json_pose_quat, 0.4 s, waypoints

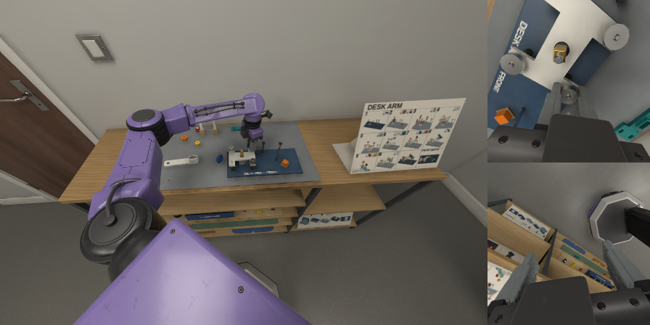R 391 -336 301, 0 0 -100, -99 11 0, 94. L 558 299 82, 0 0 -100, 48 88 0, 23. Base. Head 34 52. Camera 114 41 613, 52 35 -78, 56 -83 0
{"right": {"position": [0.391, -0.336, 0.301], "rotation": [0.000, 0.669, -0.743, 0.000], "gripper": 0.094}, "left": {"position": [0.558, 0.299, 0.082], "rotation": [0.000, 0.250, 0.968, 0.000], "gripper": 0.023}, "base": [0.000, 0.000, 0.000], "head": [0.589, 0.901]}

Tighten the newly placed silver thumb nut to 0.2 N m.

{"right": {"position": [0.391, -0.335, 0.301]}, "left": {"position": [0.558, 0.299, 0.083], "rotation": [0.000, 0.247, 0.969, 0.000], "gripper": 0.033}}
